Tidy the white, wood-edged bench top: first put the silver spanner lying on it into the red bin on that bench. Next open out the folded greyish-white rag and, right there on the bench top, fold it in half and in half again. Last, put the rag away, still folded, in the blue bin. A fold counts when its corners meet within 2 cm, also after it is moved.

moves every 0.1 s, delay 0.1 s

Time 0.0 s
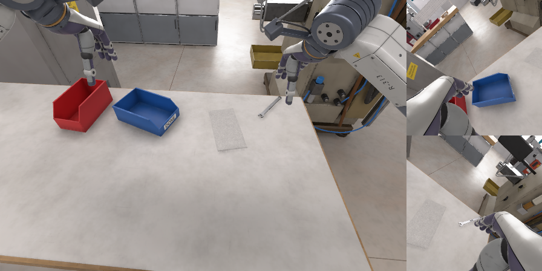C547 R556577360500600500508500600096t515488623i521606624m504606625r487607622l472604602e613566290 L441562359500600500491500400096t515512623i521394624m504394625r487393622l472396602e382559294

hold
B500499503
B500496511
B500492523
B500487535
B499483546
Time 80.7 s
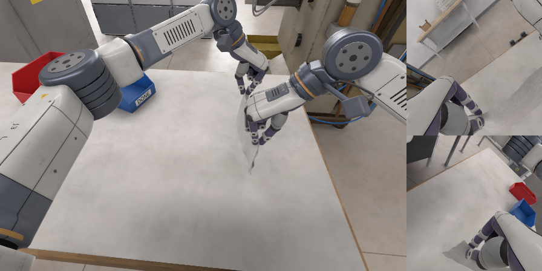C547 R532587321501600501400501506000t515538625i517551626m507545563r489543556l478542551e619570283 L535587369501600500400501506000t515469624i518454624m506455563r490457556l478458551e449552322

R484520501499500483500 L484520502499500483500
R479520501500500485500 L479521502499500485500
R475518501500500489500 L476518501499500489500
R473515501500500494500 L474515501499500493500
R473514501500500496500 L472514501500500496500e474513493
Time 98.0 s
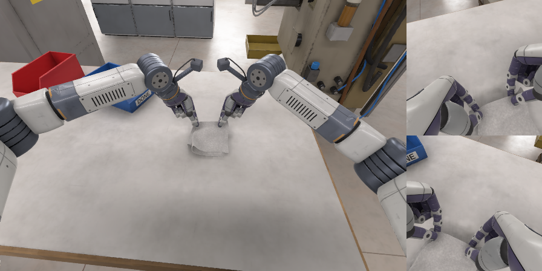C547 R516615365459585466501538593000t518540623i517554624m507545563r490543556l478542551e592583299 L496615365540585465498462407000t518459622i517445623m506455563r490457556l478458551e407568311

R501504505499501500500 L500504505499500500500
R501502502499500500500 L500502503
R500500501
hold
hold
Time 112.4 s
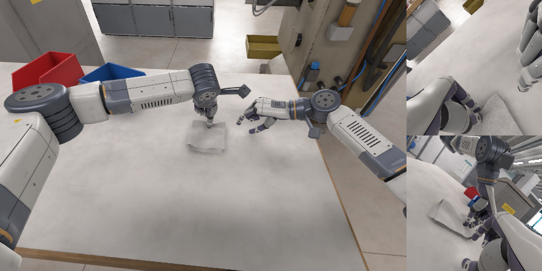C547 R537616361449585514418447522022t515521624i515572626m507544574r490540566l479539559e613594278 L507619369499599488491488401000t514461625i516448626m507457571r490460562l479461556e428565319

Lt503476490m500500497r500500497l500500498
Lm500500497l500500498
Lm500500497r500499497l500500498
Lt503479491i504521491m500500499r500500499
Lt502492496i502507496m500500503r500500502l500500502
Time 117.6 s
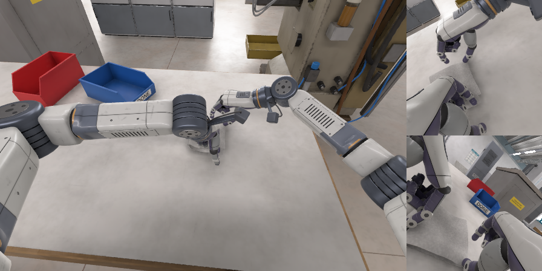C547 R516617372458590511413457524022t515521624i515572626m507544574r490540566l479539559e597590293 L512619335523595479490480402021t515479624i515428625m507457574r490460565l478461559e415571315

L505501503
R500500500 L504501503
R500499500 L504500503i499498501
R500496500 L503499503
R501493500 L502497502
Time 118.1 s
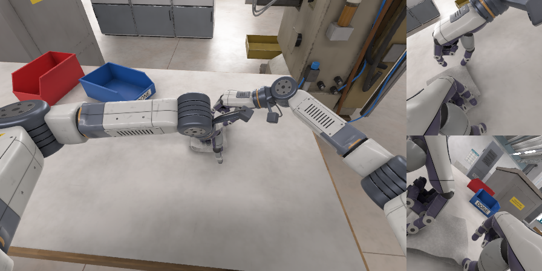C547 R516617372458590511413457524021t515522624i515572626m507544574r490540566l479539559e598590293 L514619337523595479490480402021t515479624i515429625m507457574r490460565l478461559e417572315

R503490500 L501492501
R506488498 L499487502501500501500
R512490495501500502500e512495495 L493484510503500502500
R519495492501500503500 L488483519505500503500i500501499
R526502489501500503500 L482484530507500504500
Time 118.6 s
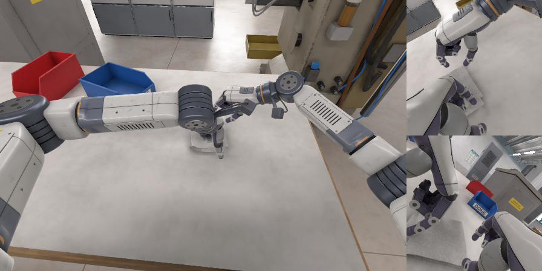C547 R518612371458590512413456523021t515522624i515572626m507544574r490540566l479539559e601588292 L514614339521596480491482402022t515479624i515427626m507457574r490460565l478461559e418569316

R530507486501500504500 L479487536509501505500
R532509485501500504500 L477488539510501506500e490486498
R530508485501500504500 L479490536509500506500e494487499
R523506489500500503500 L483492529507500505500e495490499
R514504493500500502500 L489495518505500503500
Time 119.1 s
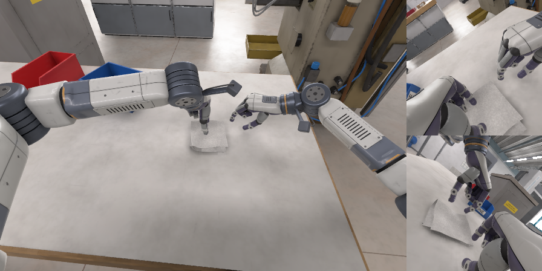C547 R533615364452587514416450523021t515521624i515572626m507544574r490540566l479539559e611592281 L503607357512599495491496401022t515479624i515428625m507457574r490460565l478461559e413562315

R507502497 L494497509
hold
hold
hold
R496500503 L503502497501500500500
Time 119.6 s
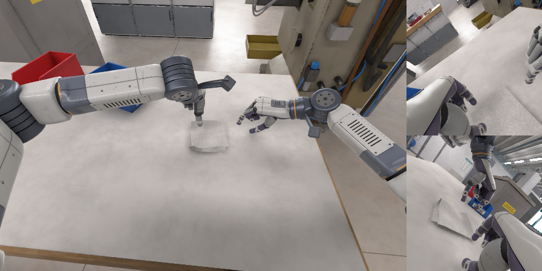C547 R537616362450586514417448523021t515521624i515572626m507544574r490540566l479539559e613593278 L500606362510600499491500400022t515479624i515428625m507457574r490460565l478461559e412561315

R491499506 L506503494502499499500
R484497511499500499500 L510505489504498499500
R479496515499500498500 L514506484506497499500
R476496517499500497500 L516508481507496498500
R474496518500500497500e480490522 L517509480507496498500
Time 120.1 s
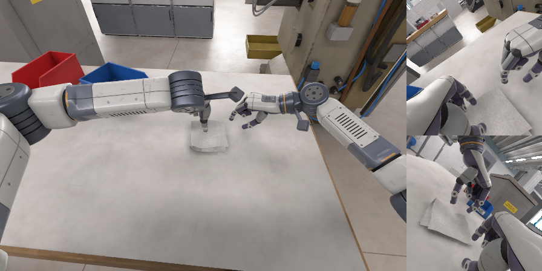C547 R530615367452587513416450523021t515521624i515572626m507544574r490540566l479539559e609592284 L505608357511599506494507400022t515479624i515428625m507457574r490460565l478461559e414563316

R474496519500500497500 L518509480507496498500
R474496519499500497500 L518508481507496498500
R475497518499500497500 L517509481507496498500
R476498516 L515509482506497499500
R482500512500500498500 L511511486505498499500
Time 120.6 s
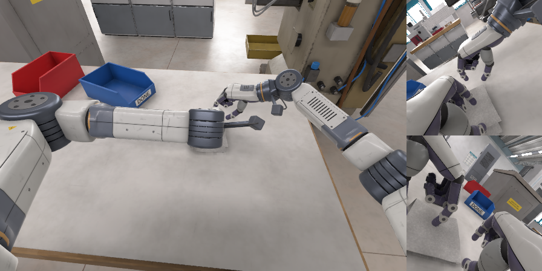C547 R517613376456589511414455523021t515521624i515572626m507544574r490540566l479539559e596588295 L514612348514597520502520402022t515479624i515428625m507457574r490460565l478461559e423569318

R489504507 L508511492503498499500e511507501
R495507503 L504512497e506503501
R498510500 L502512500e502504500
R500509499 L500510500
R500505499 L500506501
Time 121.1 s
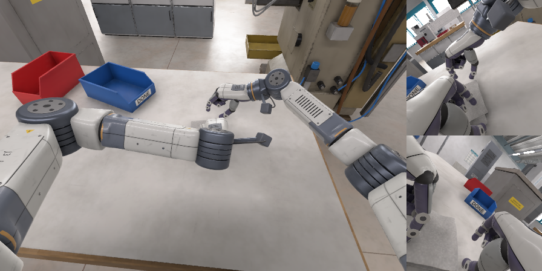C547 R512616379458590511413456523021t515521624i515572626m507544574r490540566l479539559e590588298 L516618345515596523504523403022t515479624i515428625m507457574r490460565l478461559e427572318

L499503501501500500500
R500501500
hold
hold
hold
hold
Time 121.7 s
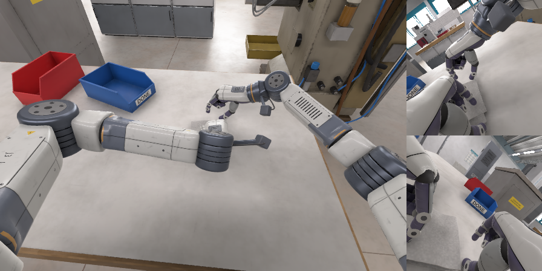C547 R512617379458590511413456523021t515521624i515572626m507544574r490540566l479539559e590588298 L516619345515596524504524403022t515479624i515428625m507457574r490460565l478461559e427573318

L500501502
L500501503
L500500505
L499500505
L499501506
L500501506
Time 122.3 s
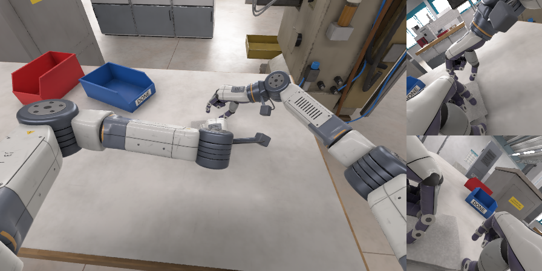C547 R512617379458590511413456523021t515521624i515572626m507544574r490540566l479539559e590588298 L516619346515596524504524403022t515479624i515428625m507457574r490460565l478461559e427573318

L500501506
L500501505
L499501505
L499500505
hold
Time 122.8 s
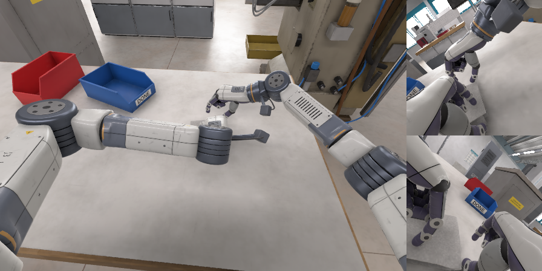C547 R512617379458590511413456523021t515521624i515572626m507544574r490540566l479539559e590588298 L516619349515596524504524403022t515479624i515428625m507457574r490460565l478461559e427573318

L500501502500500500500
hold
hold
L500500499t500499500
R501500500 L500500498
R503499500 L500497497
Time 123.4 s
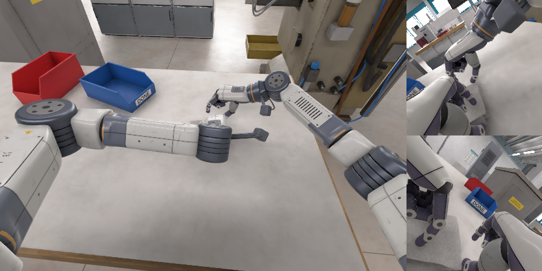C547 R512617379458590511413456523021t515521624i515572626m507544574r490540566l479539559e590588298 L516619350514596524504524403022t515479624i515428625m507457574r490460565l478461559e427573318

R506498501 L499494496
R511495500 L498488497
R516492499 L497485499499500500500t500501500
R521493494500500501500 L494482503497500500500e494486501
R525496488501500502500 L489482507495500501500
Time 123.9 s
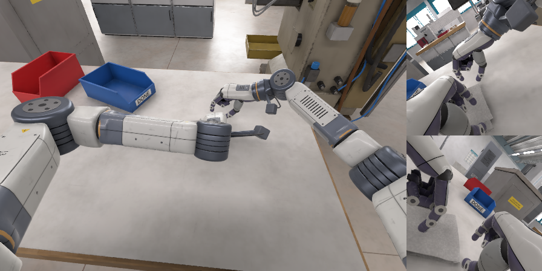C547 R517615379458590511413456523021t515521624i515572626m507544574r490540566l479539559e593588297 L515614348515596524504523403021t515478624i515428625m507457574r490460565l478461559e426571318

R528500479501500503500e531506478 L483481513492499502500
R529502474501500504500e533508473 L478482517490499502500
R529505472501500505500e531510470 L477484519489499502500
R526504474501500504500 L479486518489499502500
R520504479501500503500 L483489514492499502500
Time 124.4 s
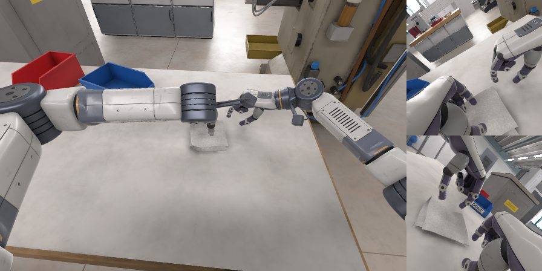C547 R531615368453587513416451523021t515521624i515572626m507544574r490540566l479539559e607591285 L506605355512599510505509401022t515479624i515428625m507457574r490460565l478461559e418563317

R513503486500500502500 L489492510495500501500
R506501493 L494497505497500500500
R502500498
hold
hold
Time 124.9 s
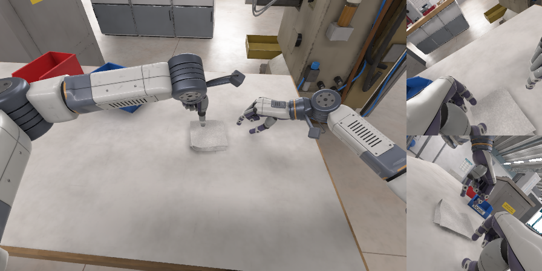C547 R537616361450585514418448523021t515521624i515572626m507544574r490540566l479539559e614593278 L501602359510599500506500400022t515479624i515428625m507457574r490460565l478461559e416561316

R499499500 L497500500501503501500
R497497499 L493500500503508501500
R493493498 L486499502505514501500
R491491498 L480499502506519501500
R490489497 L477498502506522501500
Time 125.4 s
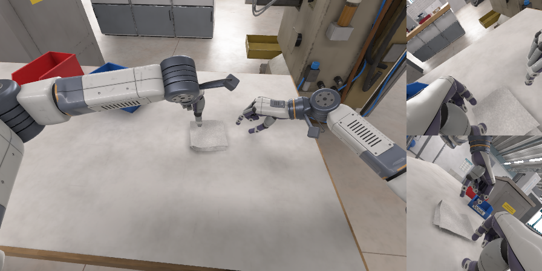C547 R535615361450585514418448523021t515521624i515572626m507544574r490540566l479539559e613593278 L498602359509600503495504400022t515479624i515428625m507457574r490460565l478461559e410561314

R490489497 L477498503507523500500e463498478
R490489497 L477498503507523500500
R490489497 L476499502507524501500
R488489497500499499500 L476500502507524501500
R484491497500498496500t500498500i500502500 L477502503507523499500
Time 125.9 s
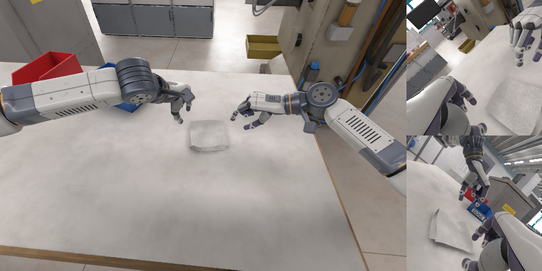C547 R530609360450586514418448523021t515521624i515572626m507544574r490540566l479539559e613591280 L486601361510599511455515412022t515479624i515428625m507457574r490460565l478461559e392560303

R477494498499496490500e491483519 L479506503506521497500
R470497498498493485500e483477528 L479510503506521495500
R465498499498491481500e474474534 L480513503506520493500
R461500499498490479500e465474536 L480514503506519492500
R461501499498490478500e459472536 L481515503506518492500e491520485
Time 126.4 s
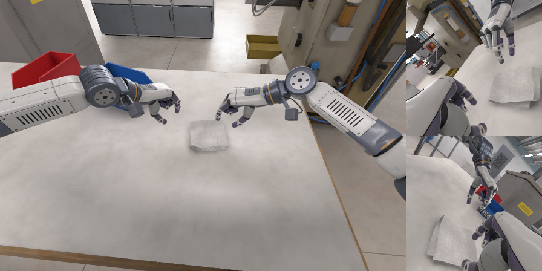C547 R518606358467594508407466515024t515520624i515574626m507544574r490540566l479539559e606582291 L476604362522596516427528438022t515479624i515428625m507457574r490460565l478461559e380562291

R462502499498490478500e454471533 L481514504506518492500e495528487
R463501499498491478500 L483515503505518492500
R464501499498491480500 L484513503505517492500
R472501498499493484500 L488510502504514494500
R481501499499495489500 L492506501503510496500
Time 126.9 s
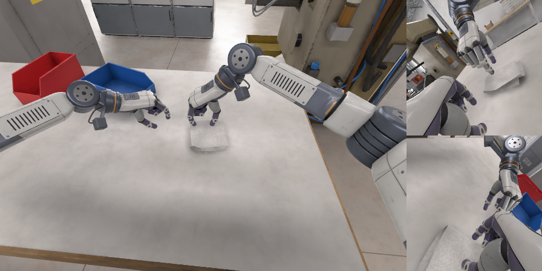C547 R500608358504600501400504499024t515520624i515574626m507544574r490540566l479539559e582569307 L467612364541590515417543466022t515479624i515428625m507457574r490460565l478461559e379575285

R492500500500498495500 L497502500502505498500
hold
R501500500500500500500
R500500500
hold
